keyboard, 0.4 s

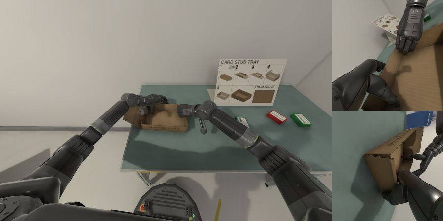R 120 543 460, 21 71 67, -97 21 7, 9, tips 16 37 124, 21 58 125, 4 63 124, -12 62 121, -27 80 109. L -45 538 502, 28 94 19, -78 34 -52, 96, tips 16 12 121, 21 -108 123, 4 -106 125, -13 -107 121, -28 -104 102. Base. Head 6 46. Camera 571, 0 75 66, 100 1 0

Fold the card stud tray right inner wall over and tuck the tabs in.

R> d1 f4 w1 i6 q1 j9 x9 thumb 0 3 -1 index -1 -3 -1 ring 0 -1 0 little 0 -15 0 L> x8 thumb -1 0 0
